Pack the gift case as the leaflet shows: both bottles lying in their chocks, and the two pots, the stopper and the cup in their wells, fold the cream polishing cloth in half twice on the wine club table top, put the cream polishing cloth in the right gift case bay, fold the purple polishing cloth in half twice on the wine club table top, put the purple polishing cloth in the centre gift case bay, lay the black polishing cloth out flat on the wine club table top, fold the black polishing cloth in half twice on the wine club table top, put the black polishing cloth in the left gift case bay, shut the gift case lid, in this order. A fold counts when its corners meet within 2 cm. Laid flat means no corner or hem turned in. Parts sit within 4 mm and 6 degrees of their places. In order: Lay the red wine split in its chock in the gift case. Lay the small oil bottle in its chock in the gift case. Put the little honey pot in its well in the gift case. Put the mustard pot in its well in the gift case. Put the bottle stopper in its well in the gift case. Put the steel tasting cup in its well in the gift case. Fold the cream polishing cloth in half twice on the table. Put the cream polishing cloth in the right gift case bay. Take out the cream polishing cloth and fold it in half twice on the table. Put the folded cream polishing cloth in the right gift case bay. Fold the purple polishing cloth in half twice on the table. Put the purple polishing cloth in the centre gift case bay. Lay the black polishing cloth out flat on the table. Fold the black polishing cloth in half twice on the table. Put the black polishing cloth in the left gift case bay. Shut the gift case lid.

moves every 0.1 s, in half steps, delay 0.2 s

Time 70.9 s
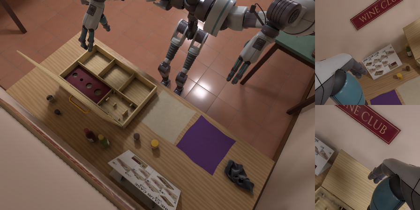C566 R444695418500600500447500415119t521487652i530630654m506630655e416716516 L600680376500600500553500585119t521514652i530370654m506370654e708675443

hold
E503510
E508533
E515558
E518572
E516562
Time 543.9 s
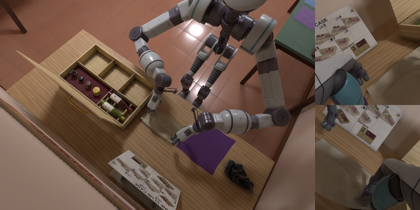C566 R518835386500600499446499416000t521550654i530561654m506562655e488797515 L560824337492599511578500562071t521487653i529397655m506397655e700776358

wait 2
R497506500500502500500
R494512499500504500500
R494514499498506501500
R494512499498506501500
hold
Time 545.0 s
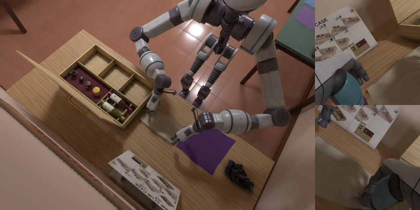C566 R517838386499600498443498418000t521550654i530561654m506562655e489799515 L560824337492599511578500562071t521487653i529397655m506397655e700776357

hold
R500504500
R500508500
R500512500
R500512500
R500510500
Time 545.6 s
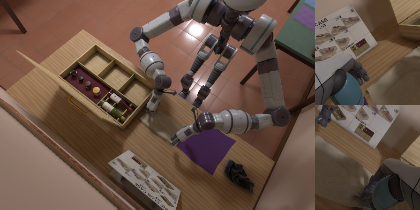C566 R517839386499600498442498418000t521550654i530561654m506562655e489799515 L560824337492599511578500562071t521487653i529397655m506397655e700776357

R500510500
R500508500
R500506500
hold
R500504500
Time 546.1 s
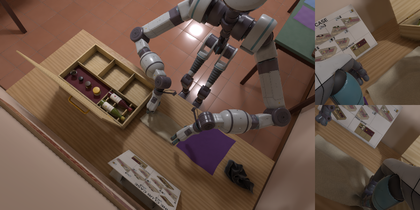C566 R517840386499600498442498418000t521550654i530561654m506562655e489800515 L560824338492599511578500562071t521487653i529397655m506397655e700776358

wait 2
R498504497t501513496i500493498m500496498
R496504495t501506498i500499500m500501499
R494504492t500502499i500503500m500503499
R494504492t500496500i500509500m501508500
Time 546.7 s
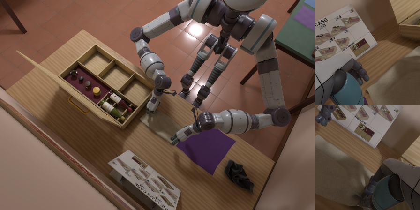C566 R517840385499600498442498418000t521550654i530562655m505562655e489800515 L560824338492599511578500562071t521487653i529397655m506397655e700776357

R495504494t501500500i500506500m500504500
R495504494t501498500i500509500m500506501
R495504494498500501500t501500500i500503500m500501500
R495504494t501496499i500504500m500504500
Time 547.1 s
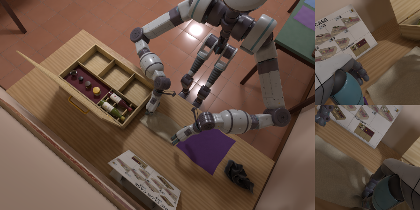C566 R516840384499600498442498418000t521548654i530568655m506568654e489800514 L560824337492599511578500562071t521487653i529397655m506397655e700776357

R495504494i500501500m500502500
R495504494t501493499i500504500m500505500
R495502494t501497500i500501500m500502500
R495502494t501494500i500505500m500505500
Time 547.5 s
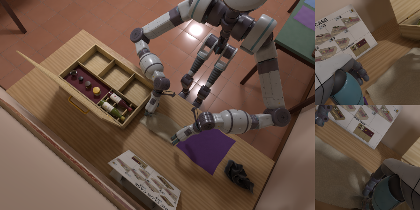C566 R515840383499600498442498418007t521544653i530572655m506571654e490800514 L560824337492599511578500562071t521487653i529397655m506397655e700776357

hold
Rt501492500i500507500m500506500
Rt501489500i500508500m500508500
Rt501485500i500509500m500510500
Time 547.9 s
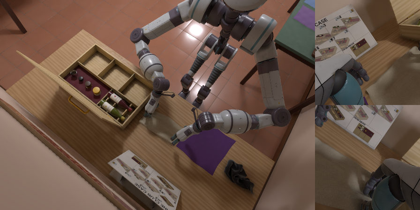C566 R514840382499600498443498418017t522539652i530576655m506576654e490800513 L560824337492599511578500562071t521487653i529397655m506397655e700776357

Rt500487500m500507500
Rt500490501
hold
Rt500498501i500499500
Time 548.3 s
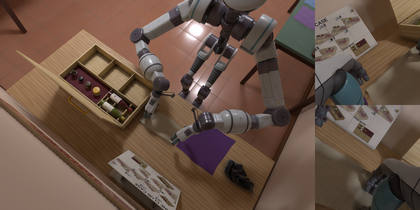C566 R514840382499600498443497418039t522526652i530585655m506586654e490800513 L560824337492599511578500562071t521487653i529397655m506397655e700776357

R500504500t500508500i500495499m500498500
Rt500516498i500491498m500496499
Rt501522496i500488497m500494498
Rt501516497m500495499
Rt500505500i500497500
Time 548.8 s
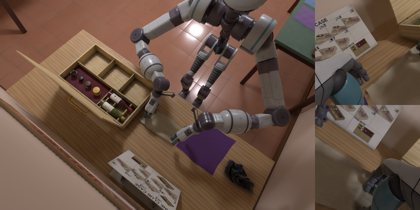C566 R514840382499600498443498418033t522529653i530581654m506584654e490800513 L560824337492599511578500562071t521487653i529397655m506397655e700776358

Rt500497501i500501501
Rt499494502m500499501
Ri500501501m500499501
Rt499495502i500502501
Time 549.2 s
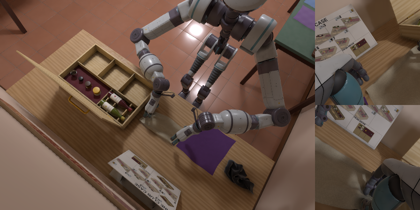C566 R514840382499600498443497418014t522543651i530574653m506580653e490800513 L560824337492599511578500562071t521487653i529397655m506397655e700776357

Ri500501501
Ri500501501
R500502500502500499500t500495501i500505501m500503501
R501504502503500498500t500492501i500509501m500507501
Rt500491501i500510500m500508500
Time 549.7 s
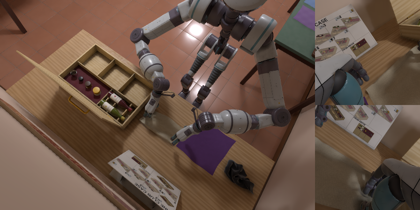C566 R514840382499600498442497418019t521538652i530576654m506579654e490800513 L560824337492599511578500562071t521487653i529397655m506397655e700776358

R501504502503500498500t500491501m500507500
Rt500492501m500506500
R501502502t500492500
R500502503502500499500t500494500
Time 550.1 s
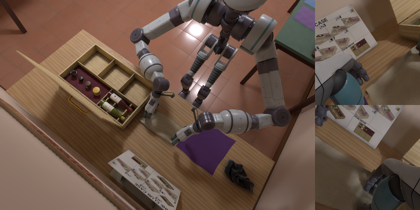C566 R515840382501600500442500418034t521531653i530586655m506586654e490799512 L560824337492599511578500562071t521487653i529397655m506397655e700776357

hold
Rm500502501
Rt501504500i500498500m500501501
Rt501511499i500495499m500498500
Rt501517497i500491498m500496499
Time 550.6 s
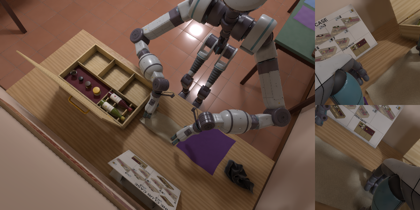C566 R515840382501600501443501418042t521525653i530587655m506588654e489799512 L560824337492599511578500562071t521487653i529397655m506397655e700776358

Rt501515497i500491498m500495499
Rt500506499i500496500
Rt500499501
Rt499496502i500502501m500499501
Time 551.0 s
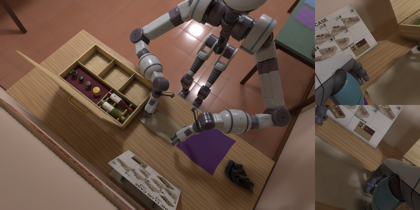C566 R515840382501600501442501418019t522541651i530578653m506584653e489799512 L560824337492599511578500562071t521487653i529397655m506397655e700776357

Rt499496501
hold
Rm500499500
Rt500499501
R500498500t500498501i500501501
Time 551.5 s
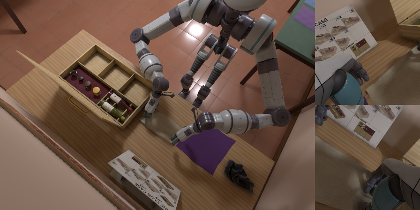C566 R515840382501600501442501418024t521537652i530579654m506583654e489799512 L560824337492599511578500562071t521487653i529397655m506397655e700776357

R500492500t500496501i500504501m500502501
R502484499500498500500t500493501i500507501m500504501
R504478499500496500500t500493500i500507500m500505500
R507474500499492498500t500497500i500503500m500501500
R507474500498490497500t500498500i500502500m500501500
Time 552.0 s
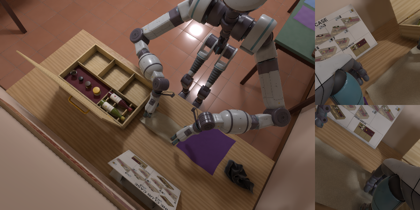C566 R515838382501600501443501418032t521532653i530584655m506585655e489799512 L560824337492599511578500562071t521487653i529397655m506397655e700776357

R509474498496488495500t500501500i500499500
R509474498496486495500
R510476497498488497500m500499500
R514482495496490498500
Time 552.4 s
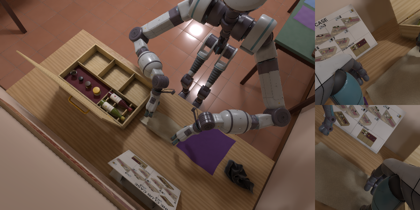C566 R517832382503600499450501414036t521530653i530586655m506587654e488797512 L560824337492599511578500562071t521487653i529397655m506397655e700776358

R520488493496494498500
R522492493496496498500m500499500
R525492494496496498500t500502500i500499500
R525494494t500506499i500497499m500499499
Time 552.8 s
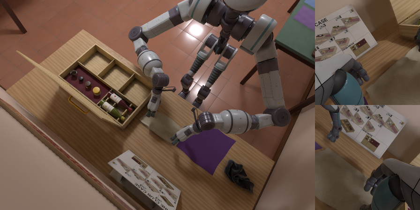C566 R520829381504600497455499411035t521530653i530585655m506586654e487796513 L560824337492599511578500562071t521487653i529397655m506397655e700776358

R525494494496498501500t500501500i500499500m500499500e502502493
R525494494494498499500t500504499i500497499m500498499
R521494495t500498501i500500501m500499501
R516496495497498500500
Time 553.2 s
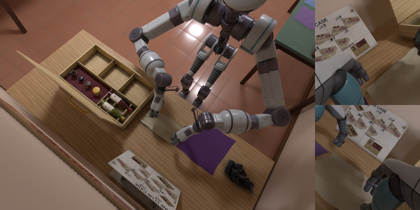C566 R525828379505600494457497410030t521534653i530584654m506584654e488797511 L560824337492599511578500562071t521487653i529397655m506397655e700776358

R510498497
Rt500499500
hold
hold
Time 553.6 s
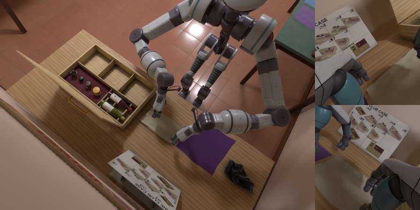C566 R528827379505600492458495409031t521532654i530584655m506584655e489798510 L560824337492599511578500562071t521487653i529397655m506397655e700776358

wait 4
R503502498 L500498497500508500500t500498500i500501500m500501500
R508504494500502500500 L501496492500518500500t500493500i500504500m500502500
R514504492 L502494486498524501500t500497500i500503500m500503500
R517504490501502502500 L504496482497528500500t500494500i500504500
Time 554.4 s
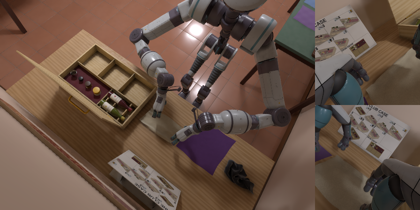C566 R528827378505600492458495410032t521532653i530584655m506584655e489798510 L560824337492599511581500559070t521487653i529397655m506397655e700776357

R519506489 L503496483497532500500t501484498i500511499m500507499
R519506489503502500500 L501494482500532500500t500498500i500503500m500503500
R519506489503502500500 L501492482500532500500t500501500i500501500m500501500
R518504487 L503494480500532500500t500498500i500503500m500503500
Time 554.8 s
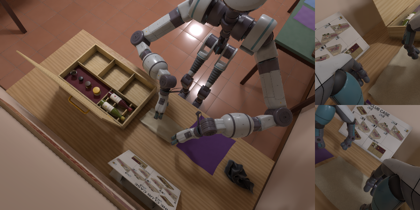C566 R532828376505600493456496410032t521532653i530584655m506584655e491799507 L560823334495599510591500541051t522475653i529405654m506402654e700773356

R517506490501500502500 L504494482498532501500t500501500i500501500m500501500
R517506490501502502500 L501494484497532500500t500498500i500503500m500505500
R519506489501502502500 L500494490497532500500t500496500i500503500m500502500
R517508490503502500500e506500478 L498498494497530500500t500500501i500501500m500501500e482492493
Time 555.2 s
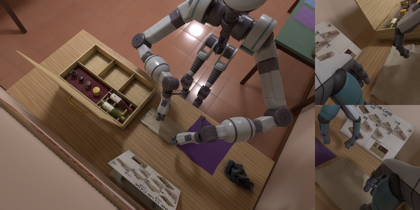C566 R535829374504600494456497410032t521532653i530584655m506584655e493801503 L561822330497599510598501519050t522476653i529407654m506404654e699771355

R515508489e506500478 L499500496496530501500t500501500
R516506488501500502500 L498498497494532502500t500496500i500503500m500503500
R517508490502500503500 L498502497496532501500t500499500i500501500m500501500
R515508489502502503500 L496500498494530499500t500498500i500502500m500504500
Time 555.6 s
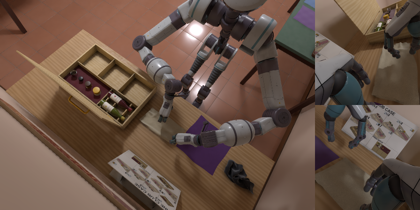C566 R539831372504600496455498411032t521532653i530584655m506584655e495802498 L561821329499600507600501497049t521476653i529408654m506406654e695770354

R513512491 L496500498494530499500t500496499i500503500m500502500
R512516493503500500500 L498502497496532501500t500499500i500501500m500501500
R511516495502500503500 L498502497496532501500
R510516493502500503500 L498500497496530501500t500496500i500502500m500502500
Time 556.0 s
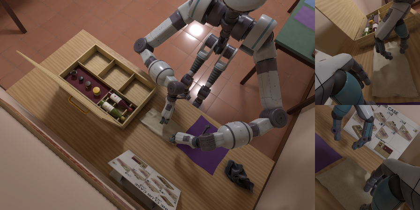C566 R542833370502600497454498411032t521532653i530584655m506584655e497803494 L560821328500600504597501474041t522472653i529411654m506410654e691771353

R510514493 L498500497496524501500t500501500i501500500m500501500
R506508495501500502500 L497500500497516500500t500498500i500501500
R503504498 Lt499503500i500499500m500501500
L500498500499502498500
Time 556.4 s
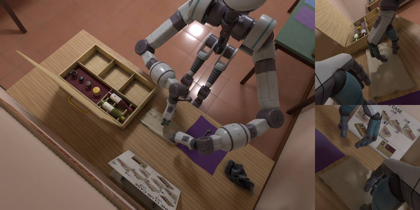C566 R544836369500600499454499411032t521532653i530584655m506584655e499805492 L560822327499600500590501456039t522470653i530412654m506411654e686771353

hold
hold
hold
hold
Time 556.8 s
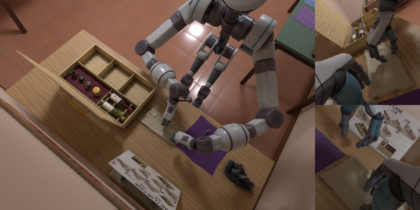C566 R544836368500600499454499411032t521532653i530584655m506584655e499805491 L560822327500600500589500454041t521473653i530412654m506412654e685771352

R500506500
R500514500
R500520500
R500518500
R500512500
R500508500
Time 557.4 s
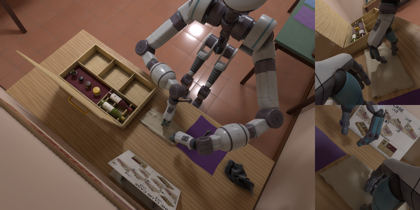C566 R544838368500600499454499411032t521532653i530584655m506584655e500806492 L560822327500600500589500454041t521473653i530412654m506412654e685771352

R500506500t500501500
hold
hold
hold
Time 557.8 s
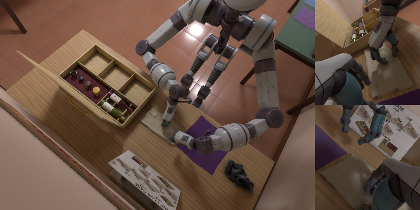C566 R544840368500600499454499411031t521532653i530584655m506584655e500806493 L560821327500600500589500454041t521473653i530412654m506412654e685771352

Ri500500499
R500504500t501503500i500497500m500498500
Rt500506500i500494500m500494500
Ri500495500
Rt500506500i500494500m500494500
Rt500506500i500494500m500494500
Rm500494500
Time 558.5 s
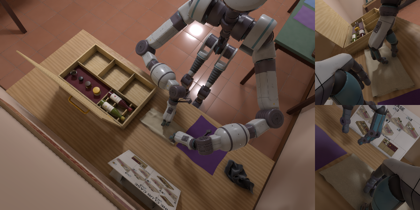C566 R544840368500600499454499411023t521536654i530579655m506579655e500806492 L560821327500600500589500454041t521473653i530412654m506412654e685771352

Rt500506500i500494500m500494500
Rt500506499i500494499m500494499
Rt500507499i500493499m500494499
Rt500507500i500494500m500494500
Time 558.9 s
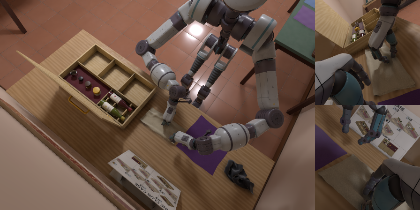C566 R544840368500600499454499411012t521540654i530573655m506572655e500806492 L560821327500600500589500454041t521473653i530412654m506412654e685771352

Rm500495500
Rt501506500i500495500m500495500
Rt500508499i500493499m500495500
Rt500510499
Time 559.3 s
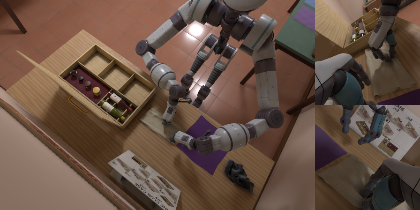C566 R544840368500600499454499411001t521545654i530567655m506565655e500806492 L560821327500600500589500454041t521473653i530412654m506412654e685771352

Rt501510497m500498498
Rt501516495i499491497m500496497
Rt502520494i499489496m500494497
hold
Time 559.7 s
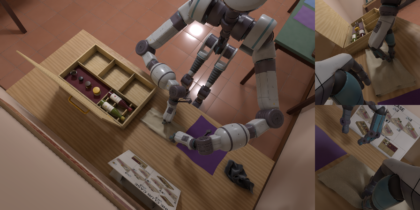C566 R544839368500600499454499411000t521546655i530564655m506563656e500806492 L560821327500600500589500454041t521473653i530412654m506412654e685771352

Rm501494498
hold
hold
R500498500
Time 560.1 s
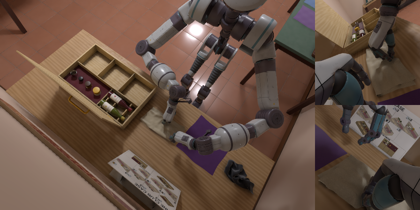C566 R544840368500600499454499411000t522550654i530561654m505563655e500806492 L560821327500600500589500454041t521473653i530412654m506412654e685771352

R500496500
R499490498
R500486500
R500484500 L500500500
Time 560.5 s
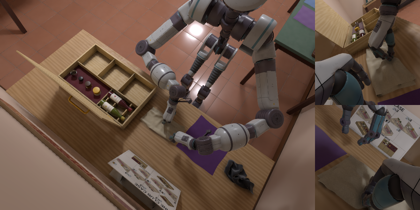C566 R544839368500600499454499411000t522551654i530561654m506563655e500806492 L560822327500600500589500454041t521473653i530412654m506412654e685771352

R500486500
R499488498
R499490498
hold
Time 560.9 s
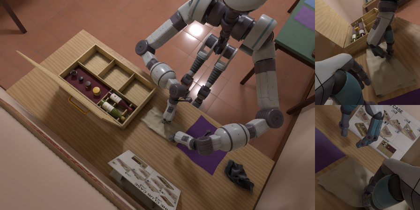C566 R544836368500600499454499411000t522551654i530561654m506563655e500805492 L560821327500600500589500454041t521473653i530412654m506412654e685771352

hold
hold
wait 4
R499506498
R498512494500502500500
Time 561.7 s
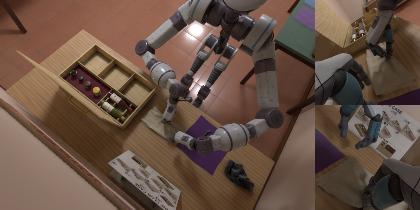C566 R544835368500600499454499411000t522551654i530561654m506563655e500805491 L560822327500600500589500454041t521473653i530412654m506412654e685771352

R497514492500504500500
R497512492498504501500
R498508494
hold
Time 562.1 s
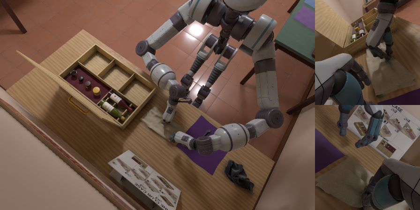C566 R543837367500600499452499412000t522551654i530561654m506563655e501806491 L560822327500600500589500454041t521473653i530412654m506412654e685771352

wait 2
Rt501521492i499488495m501492496
R500504500t503532486i499481491m501488494
R500508500t504539481i498476488m501485492
R500512500
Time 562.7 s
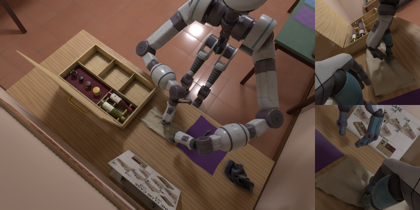C566 R543838367499600498452498412000t522551654i530560654m506563655e501806491 L560822327500600500589500454041t521473653i530412654m506412654e685771352

R500510500
hold
hold
R500502500
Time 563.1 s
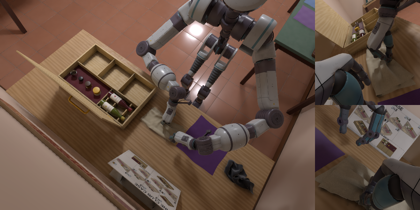C566 R543840367499600498452498412000t521554653i530560654m503560654e501807491 L560822327500600500589500454041t521473653i530412654m506412654e685771352

Rt505535483i498477489m503489494
R499500498t503523489i498487493m503495496
R498498497t501508497i499497499m502500499
R496498495t501495500i501509502m501507501
R495498494t500498500i502501500m501504500
R497498492t499494500i501505499m502507500
R498498494t500499500i500505501m501502500
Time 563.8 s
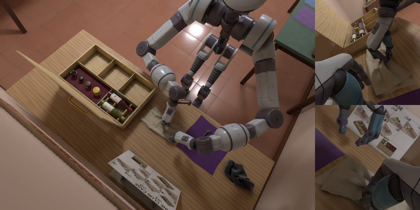C566 R543840366499600498452498412000t521552653i530564655m505564655e501807491 L560822327500600500589500454041t521473653i530412654m506412654e685771352

R496500495t501497500i500509501m500504500
R496500495t501499500i500502500m500501500
R496500495t500495500i500503499m500504500
R496500495t500498500i500500499m500501500
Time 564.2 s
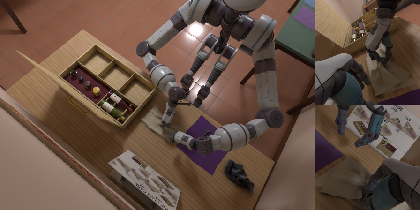C566 R542839365499600498452498412000t521548653i530570656m506568654e502807490 L560822327500600500589500454041t521473653i530412654m506412654e685771352

R496502495t500495500i500504499m500504500
R498500494t500498500i500502500m500502500
Rt500495500i500505500m500505500
Rt500493500i500507500m500507500
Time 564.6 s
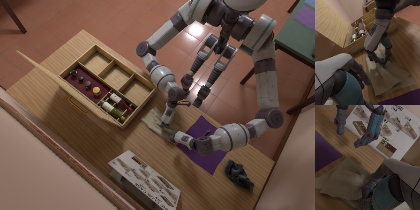C566 R541839364499600498452498412007t521544653i530571654m506571654e502806489 L560822327500600500589500454041t521473653i530412654m506412654e685771352

Rt500490500i500510500m500510500
Rt500489500i500511500m500511500
Rt500491500i500509500m500509500
hold
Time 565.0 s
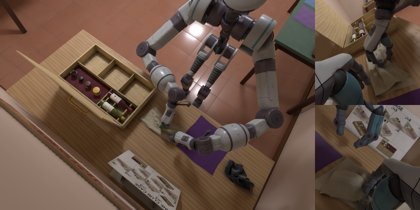C566 R541839363499600498452498412023t521536653i530580654m506580654e502806489 L560822327500600500589500454041t521473653i530412654m506412654e685771352

hold
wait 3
R500502500
R500504500
hold
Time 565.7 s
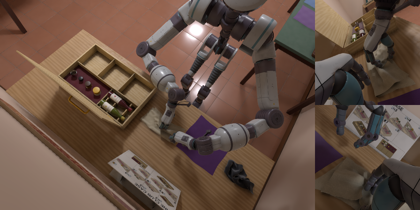C566 R541839363499600498452498412038t521529653i530587654m506587654e502806489 L560822327500600500589500454041t521473653i530412654m506412654e685771352

R500502500
hold
hold
R500492500t501499500i500501500m500501500 L500500500500492500500
R500480500t501498500i500502500m500502500 L500500500500484500500
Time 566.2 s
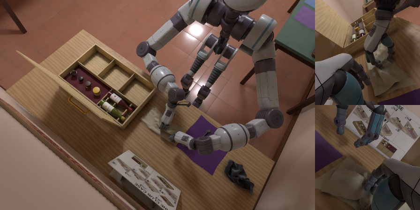C566 R541840363499600498452498412038t521529653i530587654m506587654e502807489 L560822327500600500589500454041t521473653i530412654m506412654e685771352

R496470501t500497500 L500500500501474502500
R490468503t500498500 L499500498501470502500t500499500
R476474505 L497502500501468502500t500497500i500501500m500501500
R468480506500500497500 L494502499503466500500t500499500
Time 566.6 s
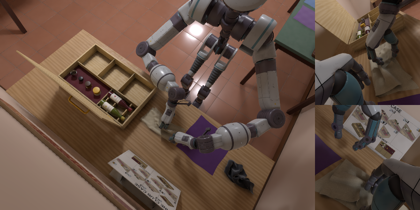C566 R541835363499600498452498412041t521527653i530589654m506589654e501806489 L560822327500600501594500467041t521473653i530412654m506412654e688771353

R460486507 L493504500503466500500
R459488505500500497500 L492502499503468500500
R456488505500502497500e477482517 L493502498503468500500
R458486506 L493500498503466500500e512494499
